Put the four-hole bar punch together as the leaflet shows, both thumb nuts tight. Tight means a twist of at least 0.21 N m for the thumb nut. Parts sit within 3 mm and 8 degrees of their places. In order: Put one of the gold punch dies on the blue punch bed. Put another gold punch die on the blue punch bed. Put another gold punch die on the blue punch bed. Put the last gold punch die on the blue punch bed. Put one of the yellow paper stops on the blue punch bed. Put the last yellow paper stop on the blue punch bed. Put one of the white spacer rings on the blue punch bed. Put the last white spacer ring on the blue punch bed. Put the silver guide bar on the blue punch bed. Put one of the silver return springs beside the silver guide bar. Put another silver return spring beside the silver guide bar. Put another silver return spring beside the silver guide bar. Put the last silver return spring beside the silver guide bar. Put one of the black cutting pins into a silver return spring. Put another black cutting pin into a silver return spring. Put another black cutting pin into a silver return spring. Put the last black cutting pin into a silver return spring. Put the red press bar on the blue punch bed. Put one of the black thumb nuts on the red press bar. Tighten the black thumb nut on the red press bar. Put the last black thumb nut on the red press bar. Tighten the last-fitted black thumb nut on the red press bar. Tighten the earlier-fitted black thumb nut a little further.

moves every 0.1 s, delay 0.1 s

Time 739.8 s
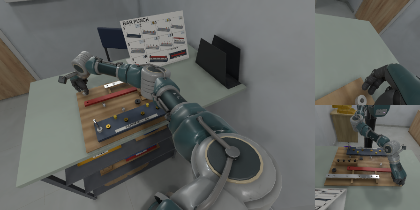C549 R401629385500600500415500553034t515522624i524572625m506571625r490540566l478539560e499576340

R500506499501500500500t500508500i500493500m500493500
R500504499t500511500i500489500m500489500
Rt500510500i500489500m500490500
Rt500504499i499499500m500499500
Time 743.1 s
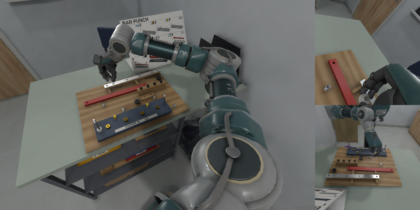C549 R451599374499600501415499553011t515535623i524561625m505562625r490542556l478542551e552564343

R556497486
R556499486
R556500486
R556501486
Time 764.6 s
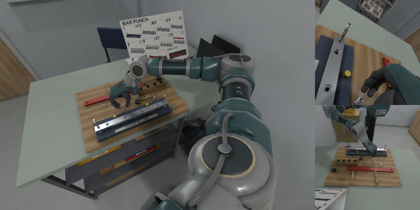C549 R458625357500600500400500494023t515528624i524566625m506566625r491540566l478539560e561566339

R500509499
R500508499
R500505498
R500502498
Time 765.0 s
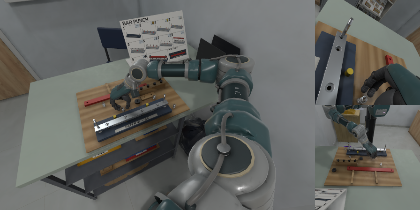C549 R458628357501600500400501495023t515528624i524566625m506566625r491540566l478539560e560567339

hold
hold
Rt500505500i500495500m500496500
hold
Ri500495500m500496500
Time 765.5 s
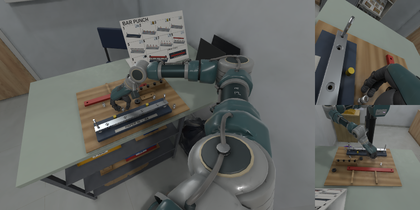C549 R458629357501600500400501495021t515529624i524565626m506565625r491540566l478539560e560567339

Rt500504500i500494500m500496500
Rt500504500i500495500m500496500
Rt500504500i500494500m500496500
Rt500504500i500494500m500495500
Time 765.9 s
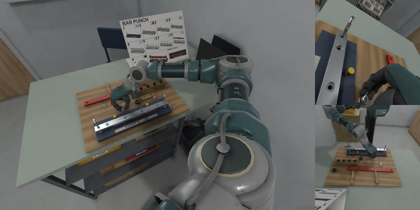C549 R458629357501600500400501495009t515534624i524558626m506560625r491540566l478539560e560567339

Rt500502500i500494500m500495500
R500498499i500498499m500500499
R500495499t501507498i499497498m500499499r500500499l501500499
R500491499r500500497l501500497
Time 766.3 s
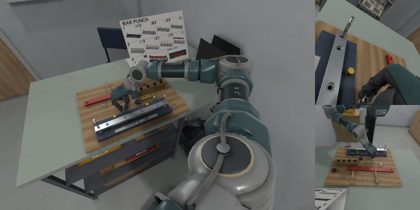C549 R458629357501600500400501495005t515535625i524553626m506556626r491540566l478539560e560567339

R499488498t501508498i499496499m500497499
R499488498r500500497
R500490499t501506498r500500497l500500498
R501494499l500500498
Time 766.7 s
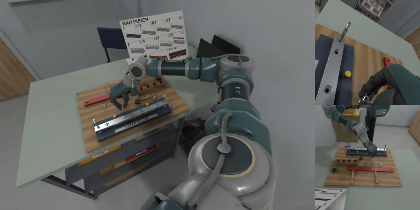C549 R458625357500600500400500495004t515537625i524554626m506557625r491540563l479539557e560566339

hold
Rr499501499l500501499
hold
hold
R498490494500503498500r500501499l500501499
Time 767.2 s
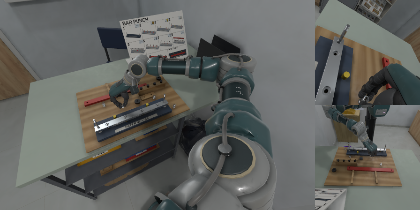C549 R458623357501600500400501495004t515537624i524554626m506557625r490540560l479540554e560566339

R494481489500507496500
R488478478500511494500
R483482468500515492500
R481487463500516491500
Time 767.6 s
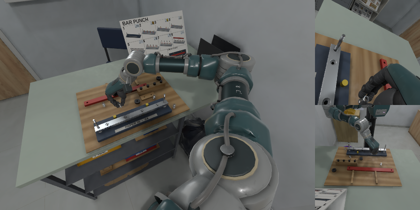C549 R456618353506600499400506504004t515537624i524554626m506557625r490541559l478541554e558565340

R481492463499517491500
R482499464498516491500
R484504467498514492500e467502508
R488507475499510494500e474502505
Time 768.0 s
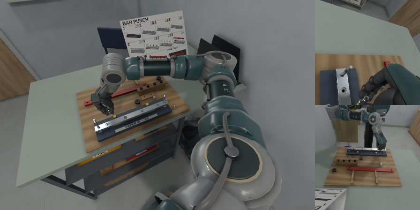C549 R449614338518598495405518527004t515537624i524554626m506557625r490541559l478541554e545567344

R493507485499507497500
R498506492
R500502497500501499500
hold
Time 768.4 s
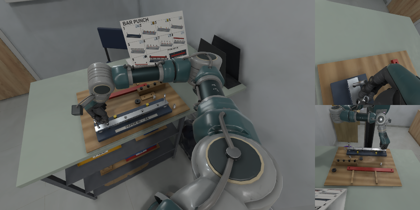C549 R446617331522597491410524536004t515537624i524554626m506557625r490541559l478541554e538568346

hold
R500502499
R501505499
R501505498
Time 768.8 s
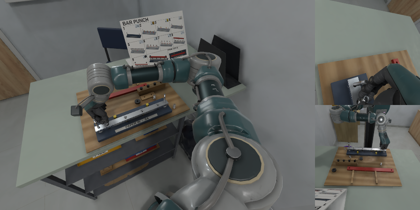C549 R446618331523597492410525536004t515537624i524554626m506557625r490541559l478541554e537568346

R500503498
R498501499
R497500500500500502500
R500500499502500508500
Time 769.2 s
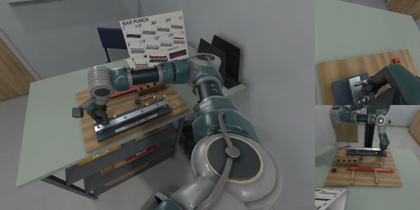C549 R446619331523597492410525536004t515537624i524554626m506557625r490541559l478541554e537569346

R505500498505500515500
R509501497507500518500
R509502497506500517500t501505499i499497499
R505501497503500511500t500501500i500499500m500499500
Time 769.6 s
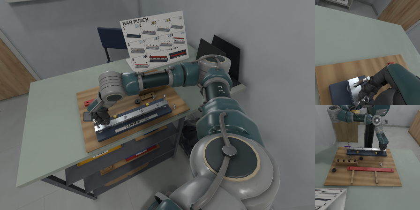C549 R446620331506600497407506537003t515537624i524554626m506557625r490541559l478541554e547569344

Rt500499500i500501500m500501500
Rt500499500i500501500m500502500
Rt500498500i500502500m500502500
Rt500498500i500503500m500503500
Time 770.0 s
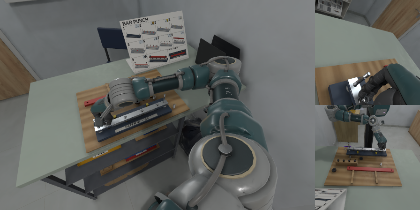C549 R447620331496600500407496537006t515535625i524555626m506558625r490541559l478541554e552569342

Rm500502500
Rt501500500i500505500m500501500r500500502l500500502
Rt500501500i499503500m500499500l500499504
Rt500501500i499502499
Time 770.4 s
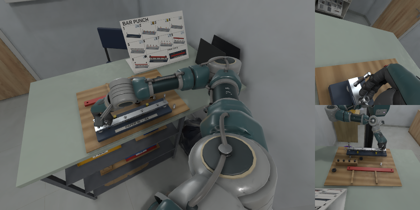C549 R447620331496600500407497537011t515533625i524559626m506561625r490541560l478541555e552569342

Rr500500502l501499503
Rl501499502
Rr500500502l501499502
Rt500497500i500502500m500503500r500500502
Rt500495500i500504500m500505500r500500502
Rr500500502
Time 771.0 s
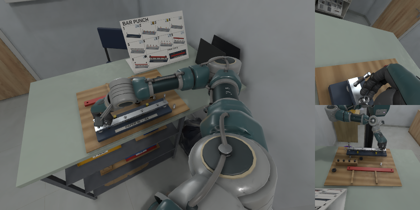C549 R447620331496600500407497537011t515534625i523560625m506560625r490541563l479539559e552569342

R500499499
R500497499r500499501
R500489498r500499501
R500481500t500498500i500502500m500501500
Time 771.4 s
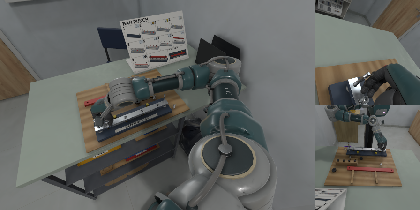C549 R447620331496600500407497537019t515529625i523564625m506564625r490541565l479539559e552569342

R495479511
R489484525501500499500m500501500
R483492538
R480500546500500499500
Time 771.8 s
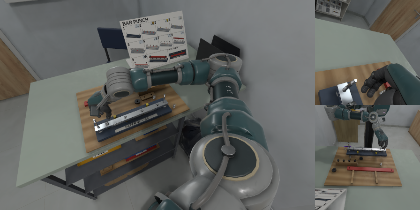C549 R445613336497600500407497537022t515528625i523566625m506565625r490540566l479539559e551567343

R480508548500500499500
R481513546501500499500e481504504
R484519537501500499500e482505503
R488522527e485505502
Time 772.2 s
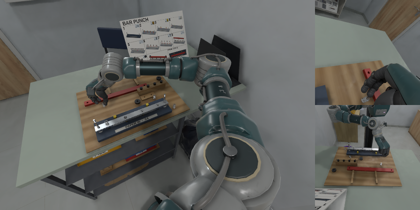C549 R437615355499600500407499537023t515528625i523566625m506565625r490540566l479539559e543568345

R494521515e491508500
R498516507501500500500e497508499
R499509501e497503500
Re499501500
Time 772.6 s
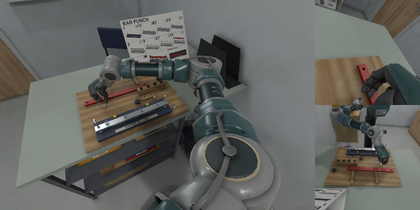C549 R434624364499600500407499537023t515528625i523566625m506565625r490540566l479539559e539571345

hold
hold
R500502499
R500505499499501499500
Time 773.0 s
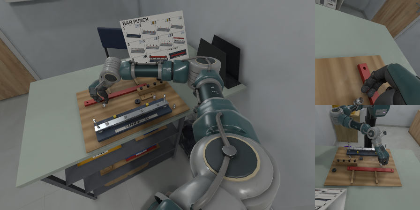C549 R433624364499600501407499537023t515528625i523566625m506565625r490540566l479539559e538571345

R500509499
R499510499
R500508498
R500504498
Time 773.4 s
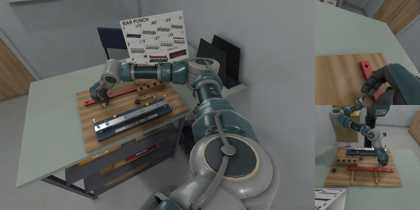C549 R433628364500600500407500538023t515528625i523566625m506565625r490540566l479539559e538572345

hold
hold
Rt500504500i500498500m500497500
Rt500506500i500496500m500495500
Rt500506500i500496500m500495500
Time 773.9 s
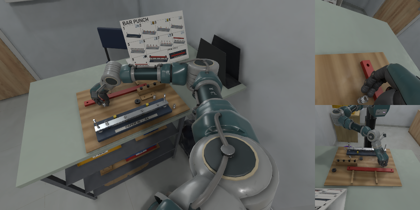C549 R433629364500600500407500538022t515528625i523565625m506565625r490540566l479539559e538573345

Rt500505500i500496500m500495500
Rt500505500i500496500m500495500
Rt500505500i500496500m500495500
Rt500505500i500495500m500495500
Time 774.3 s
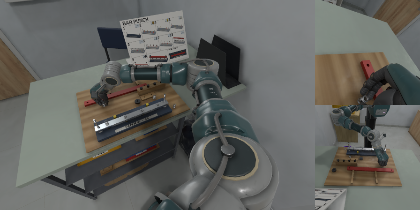C549 R433629364500600500407500538009t515535625i524560625m506558625r490540566l479539559e538573345

Rt500500499i500495500m500499500
Rt501505498i500499499m500498498r500500499
Rt501508497i499499499m500497498r500500497l500500498
Rm500498499
